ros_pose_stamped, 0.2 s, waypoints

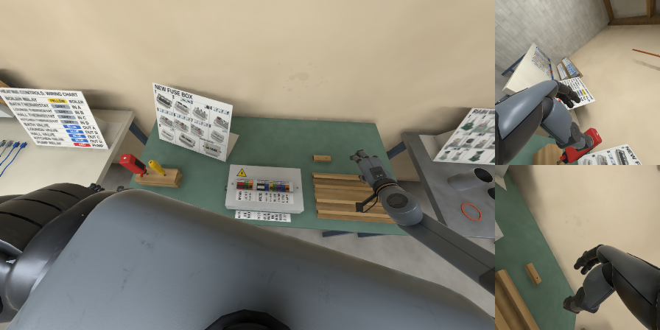R 508 -310 1053, 54 -15 -83, 76 51 40, 60, tips 17 9 124, 27 85 125, 6 85 125, -13 40 67. L 145 540 1078, 97 23 5, 24 -97 -4, 69, tips 17 -4 124, 27 -89 125, 6 -89 125, -16 -89 121. Base. Head 17 63. Camera 110 19 1627, 44 13 -89, 29 -96 0
right_pose: {position: {x: 0.5082, y: -0.3099, z: 1.0533}, orientation: {x: 0.488, y: 0.822, z: 0.078, w: 0.284}}
right_gripper: {position: 0.0597}
right_thumb: {thumb_x: 0.0166, thumb_y: 0.0088, thumb_z: 0.1239}
right_index: {index_x: 0.0270, index_y: 0.0850, index_z: 0.1249}
right_middle: {middle_x: 0.0056, middle_y: 0.0850, middle_z: 0.1247}
right_ring: {ring_x: -0.0131, ring_y: 0.0401, ring_z: 0.0666}
left_pose: {position: {x: 0.1449, y: 0.5398, z: 1.0782}, orientation: {x: -0.686, y: -0.066, z: -0.717, w: 0.102}}
left_gripper: {position: 0.0688}
left_thumb: {thumb_x: 0.0171, thumb_y: -0.0039, thumb_z: 0.1238}
left_index: {index_x: 0.0274, index_y: -0.0891, index_z: 0.1251}
left_middle: {middle_x: 0.0056, middle_y: -0.0894, middle_z: 0.1246}
left_ring: {ring_x: -0.0164, ring_y: -0.0894, ring_z: 0.1209}
base: {forward: 0.0000, left: 0.0000, turn_left: 0.000}
head: {pan: 0.298, tilt: 1.098}

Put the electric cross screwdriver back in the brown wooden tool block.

finished: true
